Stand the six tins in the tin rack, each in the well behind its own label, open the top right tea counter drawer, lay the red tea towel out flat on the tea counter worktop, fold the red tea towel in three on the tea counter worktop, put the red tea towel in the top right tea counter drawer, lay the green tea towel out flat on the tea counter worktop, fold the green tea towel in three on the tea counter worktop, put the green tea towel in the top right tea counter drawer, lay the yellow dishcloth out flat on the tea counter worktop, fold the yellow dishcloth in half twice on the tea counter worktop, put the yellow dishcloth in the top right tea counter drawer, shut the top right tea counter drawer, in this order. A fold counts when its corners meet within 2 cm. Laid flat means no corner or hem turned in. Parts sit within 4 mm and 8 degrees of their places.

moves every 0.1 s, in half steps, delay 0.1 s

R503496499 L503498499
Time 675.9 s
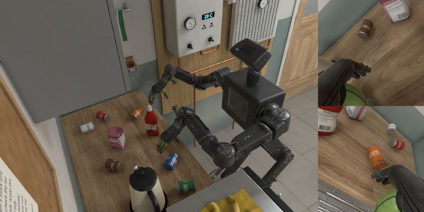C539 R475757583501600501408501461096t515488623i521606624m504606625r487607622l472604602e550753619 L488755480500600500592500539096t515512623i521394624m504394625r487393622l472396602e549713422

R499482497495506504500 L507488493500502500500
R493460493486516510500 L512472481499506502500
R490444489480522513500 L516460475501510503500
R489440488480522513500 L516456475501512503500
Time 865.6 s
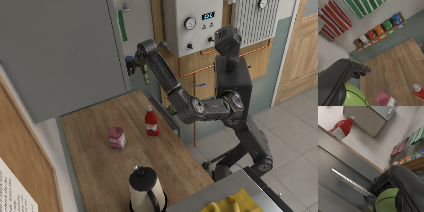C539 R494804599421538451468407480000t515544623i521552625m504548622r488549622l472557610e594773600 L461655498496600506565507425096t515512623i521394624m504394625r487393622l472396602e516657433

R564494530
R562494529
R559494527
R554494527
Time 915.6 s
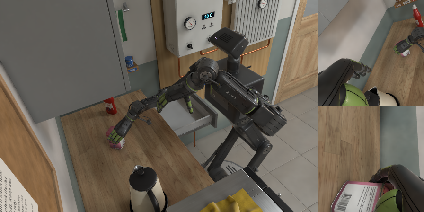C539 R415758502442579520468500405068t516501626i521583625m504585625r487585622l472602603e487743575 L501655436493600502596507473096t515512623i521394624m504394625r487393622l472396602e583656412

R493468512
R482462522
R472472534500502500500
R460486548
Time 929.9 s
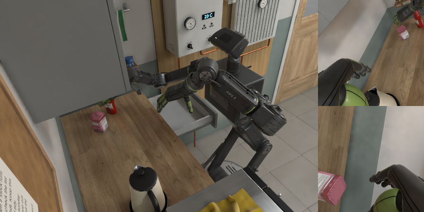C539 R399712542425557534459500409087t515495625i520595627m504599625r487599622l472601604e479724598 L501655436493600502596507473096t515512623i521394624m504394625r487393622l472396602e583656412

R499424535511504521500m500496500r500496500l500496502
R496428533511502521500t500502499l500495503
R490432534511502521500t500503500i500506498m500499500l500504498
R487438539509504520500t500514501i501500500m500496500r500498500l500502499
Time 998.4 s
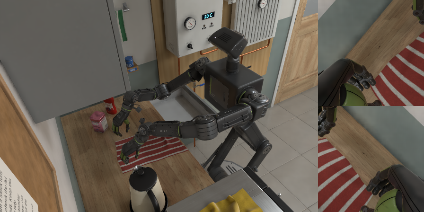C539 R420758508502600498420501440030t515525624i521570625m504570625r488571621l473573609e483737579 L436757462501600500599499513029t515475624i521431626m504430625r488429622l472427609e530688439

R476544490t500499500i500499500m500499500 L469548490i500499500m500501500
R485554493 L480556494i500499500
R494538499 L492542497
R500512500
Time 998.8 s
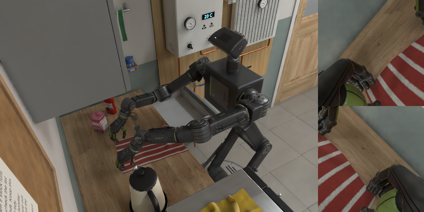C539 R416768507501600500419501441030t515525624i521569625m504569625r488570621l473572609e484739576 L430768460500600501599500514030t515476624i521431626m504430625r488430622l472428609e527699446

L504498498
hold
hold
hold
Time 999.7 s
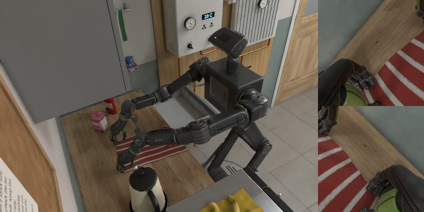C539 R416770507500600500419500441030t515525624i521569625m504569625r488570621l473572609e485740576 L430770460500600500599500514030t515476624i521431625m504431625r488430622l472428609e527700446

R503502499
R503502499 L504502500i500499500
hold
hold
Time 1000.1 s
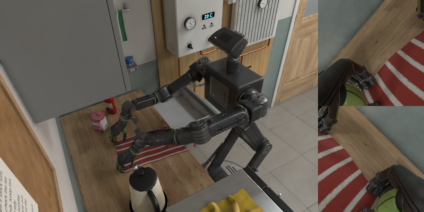C539 R416771507500600500419500441030t515525624i521569625m504569625r488570621l473572609e485740576 L430770460499600500599501514030t515476624i521431625m504431625r488430622l472428609e527700446

hold
R503498499
R503500499 Lm500499500
R503502499
R503504499 Lt500500501
R503506499
Lt500500501i501498501
R499506497
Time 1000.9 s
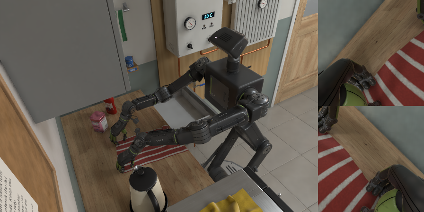C539 R416771507500600500419500441030t515524624i521569625m504569625r488570621l473572609e485740576 L430770460499600500599501514030t515475625i521430625m504430625r488430622l472428609e527700446

R496504495i500501500 L504502498
R493504493 L502504497i500499500
R491504492m500501500 L500502496
R489504491 L500502493t499501499
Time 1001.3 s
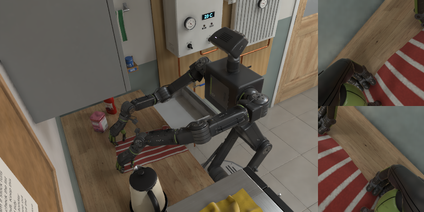C539 R414771506500600500419500441031t515524624i521569625m504569625r488570621l473572609e484739574 L430770460500600500599500514030t515476625i521430626m504430625r488430622l472428609e527701447

R486504489 L500502493
R487504487 L500502493i500500499
R487504487i500501501m500500501 L500502493
R486504489 L501502494i499499500
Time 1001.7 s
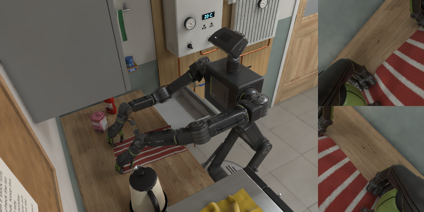C539 R411771503501600500419500441031t515524624i521569625m504569625r488570621l473572609e483736570 L429770458499600500599500514031t515476624i521431625m504430625r488430622l472428609e526702447

R486504489 L501502494t500497500i499500500r500505500l500505500
R487504490 L501502491t501491499i500504500m500502500
R489504491 Lt501485496i500507499m500504499
R493504493m500502500 L503502495t501487497i500507499m500504499r500503500l501502500
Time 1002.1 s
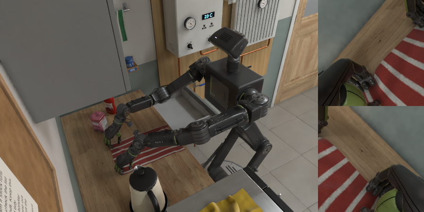C539 R407771501500600499419500441030t515524624i521569626m504569625r488570621l473572609e482734566 L428770457499600500599500514020t516468623i521434625m504433625r488434622l472432609e526702448

R496504495i501502500 L502502497t500495499i500504500r500503500l501503500
R498504499t501501501 L502500497t499513503i500493501m500496501r499495500l500495500
Li500491502m500495502
Ri500502500 Li500490502r500495500
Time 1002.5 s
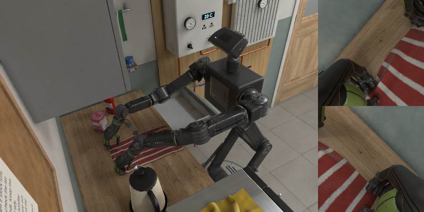C539 R406771500500600499419500441031t515524625i522570626m504570625r488570621l473572609e482733565 L428770456499600500599501514024t515472624i521433625m504432625r487432622l472430609e526703448

Ri499500500m500499500 Lt500505501i500493501
hold
Rt500501499 Lt500501500
Ri500499500
R503504502
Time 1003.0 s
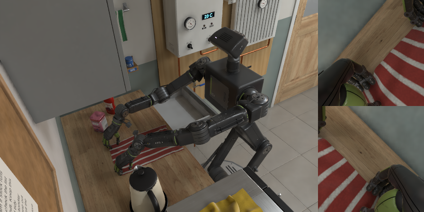C539 R406771500500600500419500441030t515524624i521570626m504569625r488570621l473572609e482732565 L428770456499600500599501514031t515476624i521429625m504431625r488430622l472428609e526703448

R506482501 L509482501i501499500
R511456505 L514456504
R524442510t500499500 L528444508i500502500
R540448515499498502500 L544450516i500503500
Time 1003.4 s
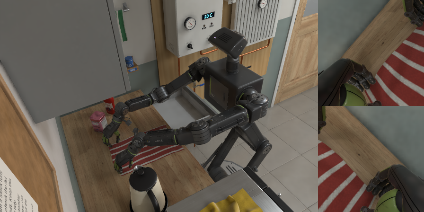C539 R407766501500600500419500441030t515525624i521569626m504569625r488570621l473572609e481732566 L429765457500600500599500514032t515476624i522428625m504430626r488430622l472428609e527699446

R554458522500496500500 L558460520499498497500
R567462525 L568466523m500501500e529450461
R574470529 L576472526e531450462
R578476530503498499500 L580478526e535456463
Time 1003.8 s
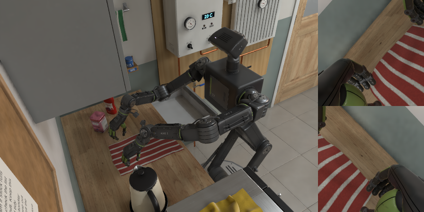C539 R421757506499600499420499440031t515524624i521569626m504569625r488570621l473572609e483738577 L444756462500600500599500515030t515476624i522430625m504431626r488430622l472428609e535685433

R578484530 L579486528
R575490528501498498500 L575490528
R571496526 L570496527
R568498526500498500500 L567498525
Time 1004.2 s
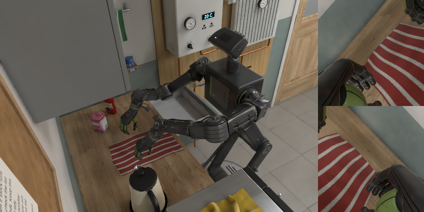C539 R437754512499600500421500439031t515524624i521569626m504569625r488570621l473572609e487743586 L460754468500600500599500515030t515476624i522430625m504431626r488430622l472428609e542679427

R567498525 L567498525e519486484
R567500525501498498500 L567498525e517484487
R568500526 L568500526e517488487
R570500525501498498500 L568500526
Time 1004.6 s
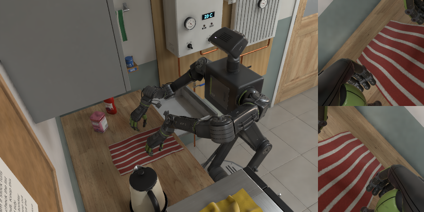C539 R452754518499600500422499438031t515524624i521569626m504569625r488570621l473572609e492747593 L474754473500600500599500515030t515476624i522430625m504431626r488430622l472428609e546676423

R570500525 L568500526
R570500525501498498500 L567500525
R570502525 L568502526e509496494
R570502525500498500500 L570502527e505498496
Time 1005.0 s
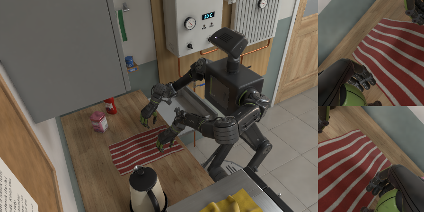C539 R466755523499600500423500437031t515524624i521569626m504569625r488570621l473572609e497750600 L488754479500600500599500515030t515476624i522430625m504431626r488430622l472428609e549676421

R571502526 L570502527e503496499
R570502525501498498500 L568502526
R548502518501498498500 L548502518
R519500507
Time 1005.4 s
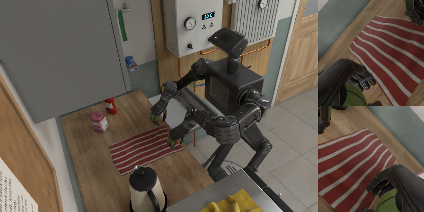C539 R480755528499600500423500436031t515524624i521569626m504569625r488570621l473572609e501752605 L502755484500600500599500515030t515476624i522430625m504431626r488430622l472428609e549676421

hold
L500500500
hold
hold
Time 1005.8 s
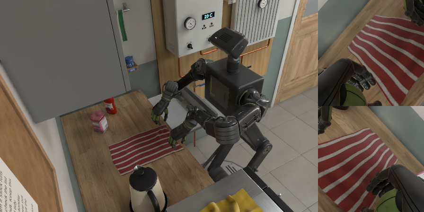C539 R480756528500600500423500436031t515524624i521569626m504569625r488570621l473572609e501752605 L501755484501600500599499515030t515476624i522430625m504431626r488430622l472428609e549676421

R504496500
L503496502
hold
L503498499
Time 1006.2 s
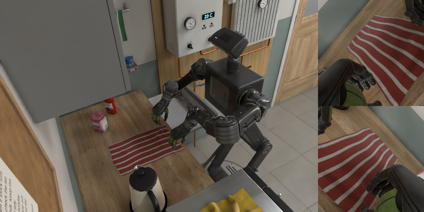C539 R480756528500600500423500436031t515524624i521569626m504569625r488570621l473572609e501752605 L502755484501600500599499515030t515476624i522430625m504431626r488430622l472428609e549676421

hold
hold
R504516505500498500500 L501516506
R504532512 L500532512
R504540517500498500500 L500540514
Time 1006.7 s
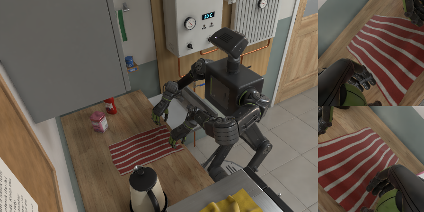C539 R480759529500600500424500435031t515524624i521569626m504569625r488570621l473572609e504753608 L502759485501600500599499514030t515476624i522430625m504431626r488430622l472428609e547679422

R504540517499496502500 L500540514501500503500
R505540515 L501540513
R504536512498498499500 L503536511e482526510
R503522507 L501522506
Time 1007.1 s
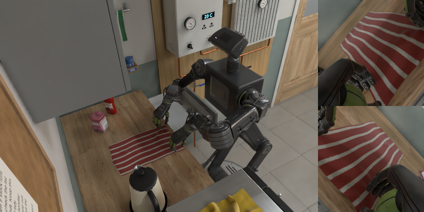C539 R481768532500600500425500433031t515524624i521569626m504569625r488570621l473572609e511753616 L501767488500600500599500514030t515476624i522430625m504431626r488430622l472428609e543686424

L501506503
R503500499
hold
hold
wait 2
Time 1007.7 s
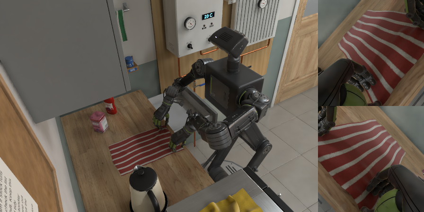C539 R481769533500600499426500433031t515524624i521569626m504569625r488570621l473572609e512753617 L501768488500600500599500515030t515476624i522430625m504431626r488430622l472428609e542686425

L501498498
hold
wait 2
R502502501 L503502499
R502506501 L503506499
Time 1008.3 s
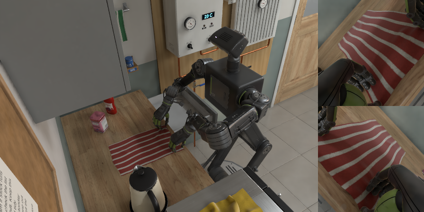C539 R481769533500600499426500433031t515524624i521569626m504569625r488570621l473572609e512753617 L501768488500600500599500515030t515476624i522430625m504431626r488430622l472428609e542686425

R503508499 L503508499
R503508499 L503506499
R503506499 L503506499
R503506499 Lm500499500
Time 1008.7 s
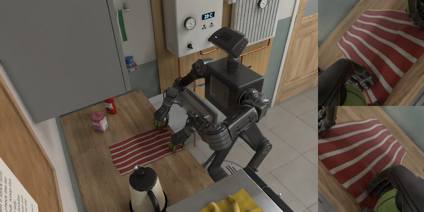C539 R481771533500600499426500433030t515524624i521569626m504569625r488570621l473572609e513753618 L501770488500600500599500515030t515476624i521431625m504432625r488430622l472428609e542688425

R503508499 Li499500500
hold
hold
hold
Rt501506499i500496499m500499499r500493500l499493500 L501504498t501494499i500503499m500501500r500506500l500506500
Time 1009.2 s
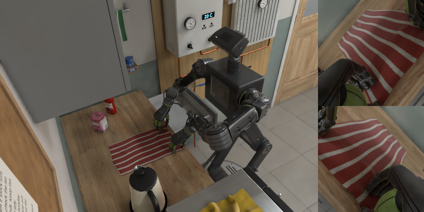C539 R481771533500600499426500433030t515524624i521569626m504569625r488570621l473572609e513753618 L501770488499600500599501514030t515476624i521431625m504431625r488430622l472428609e542688425

R501506498t502519495i500489497m500495498 Lt502481495i500510498m500505499
R499504497t503530490i500484495m500492498l500495500 L498504499t503469489i500516495m500508497
R498504496t503528489i499485495m500492498r500498500l500498500 L498502499t503471488i500516495m500509497r500503500l500503500
R499502497i499489497m500493499r500497500l500497500 L498500499t502483492i500511496m500507498r500503500l500503500
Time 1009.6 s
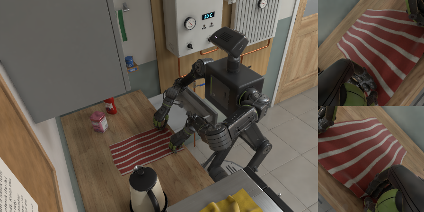C539 R480772532500600499426500433000t516544619i521558622m504561622r488563621l472565609e513753617 L500771488500600500599500515000t517451617i521443622m504439622r488436622l472434609e542688425

R499500497t502515493i499489497m500495499r500496500l500496500 L498498499t502490496i499510497m500505500r500504500l500504500
R499502497t502516492i500488496m500495499r500496500l500496500 Lt499516508i500496503m500498504
R498504496t503518492i500486495m501495499r500496500l500496500 L497500498i500497503m500498504
R498504496r500497500 L497500498t499511505i500498502m500501502r500503500l501503500
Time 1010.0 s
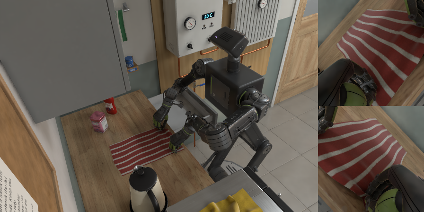C539 R479772532500600499426499433000t516545619i521558623m504557623r488559621l472560609e513753617 L499770488500600500599500514003t516460623i521443624m504442624r488440622l472438609e542688425

R498504496t502519491i499485495m500495499r500497500l500498500 L497502498t499503502i500501501
R498506496i499484495l500498500 L497504498t501489497i500503499m500501500r500504500l500504500
R498506496t502520490i499483494m500494498r500498500l500498500 L497504498t503476490i500509496m500504498r500504500l500504500
R499506497r500498500l500498500 Lt504468484i499514494m500507497
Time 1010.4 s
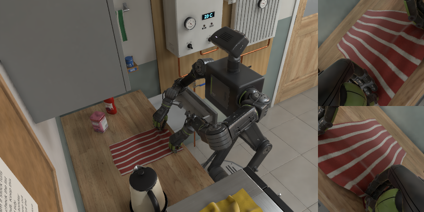C539 R479771531500600499426499433000t516544620i520558624m504556623r488556621l472558609e512754616 L498770488500600500599500515000t516454621i521445624m504446624r488445622l472443609e542688425

R501504498t503522489i499483493m501494498r500498500l500498500 L500502500t504475486l500502500
Ri500482493 Lt504478488r500501500
R500498500500500500500r500499500 L501498498t501506504i500501501m500502502r500505500l500505500
Rt503522489m500493497r500499500l500499500 Lr500505500
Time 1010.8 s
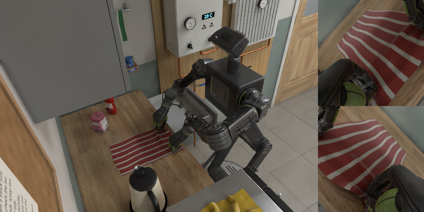C539 R478771531500600499426499433000t516545620i523558625m505556624r488554621l472556609e512754615 L498770488500600500599500514000t514452621i521444625m504447624r488447622l472446609e542688425

R503500499i497482493r500499500 L503500499t501504503i500502501m500503501r500506500l500505500
Rt503522489i496482493r500499500l500499500 Lt500498501i500504500m500504500l500503500
Rt503522489r500499500l500499500 Li500505500m500505500
Ri498481492m500492497r500498500l500498500 Lt500496500i500506500
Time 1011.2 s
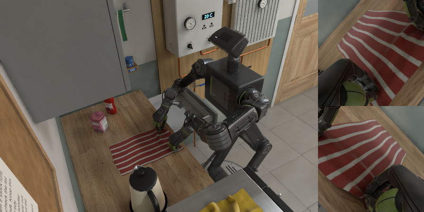C539 R479771530500600499426499433000t515546620i520558626m504556624r488553621l473555609e512754615 L498770488500600500599500515000t515456625i521446626m504451626r488453622l472451609e542688425

Rt504523488i499480491 Li500507499
Ri500479491 Lt501487496i499509497m501504498
Lt503474489i498516493m501507496
Rm501492497 Lt505462480i498521490m501510494
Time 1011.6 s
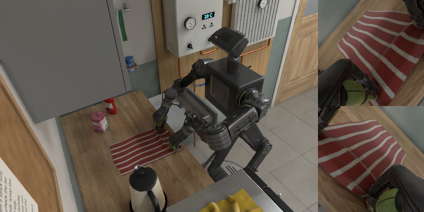C539 R479771530500600499426499433000t513546621i516558625m503555624r488551621l473553609e512754615 L498770488500600500599500514000t513454625i519448626m504454625r488453622l472451609e542688425

Li500523490
hold
Rr500499500l500499500 Lt505465481
Rt506524488
